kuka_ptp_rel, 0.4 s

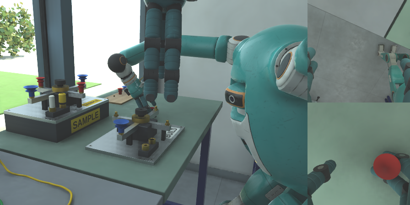R joints 109 54 -86 89 116 -108 -22, 423 -192 846, -57 -22 -79, 5 95 -30, 62, tips 0 -45 146, 12 43 146, -12 26 143. L joints 45 129 -9 95 128 -97 101, 391 465 1089, 0 0 -100, 0 -100 0, 126, tips 0 75 145, 12 -74 147, -12 -74 147. Torso joints 386. Base. Camera 390 827 1150, 3 -96 -26, -100 -4 3

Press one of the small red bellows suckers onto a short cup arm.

R: GRIP(81.2)
R: SET_index({index_x 0.0, index_y -1.0, index_z -0.6})
